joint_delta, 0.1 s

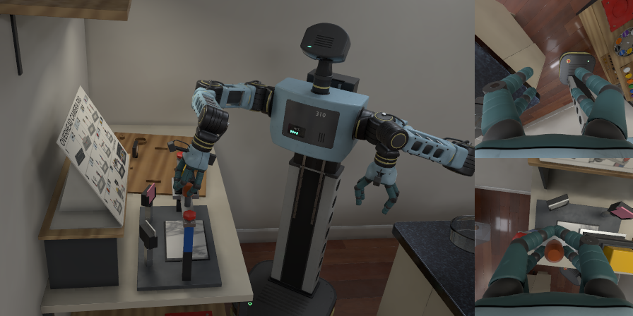R joints 104 20 -94 58 -99 95 -8, 640 -190 297, 24 -25 -94, -72 -70 0, 0, tips 18 -4 129, 19 5 131, -19 20 130, -19 -19 131. L joints 83 79 -62 127 -78 108 -41, 361 301 280, 0 0 -100, 0 -100 0, 60, tips 19 38 131, 19 -38 131, -19 -37 131, -19 38 131. Torso joints 712. Base. Camera 1579 399 978, -81 -37 -46, -45 89 9

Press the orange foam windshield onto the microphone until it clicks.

R500499500498500501499500t500492499i500500496m500491496r500509496 L500501500500500500500501t500500500i500501500m500500500r500500500 B500500500
